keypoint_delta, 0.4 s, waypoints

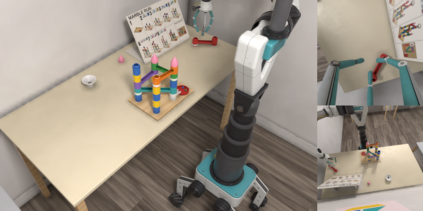R 271 968 1594, 0 100 -1, 2 1 100, 44, tips 0 -28 199, 24 14 199, -24 15 199. Base. Camera 1873, 0 71 70, 100 0 0

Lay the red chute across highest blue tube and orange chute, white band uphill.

R533547577506500507494499498t500500500i499500500m500500500 B500500500
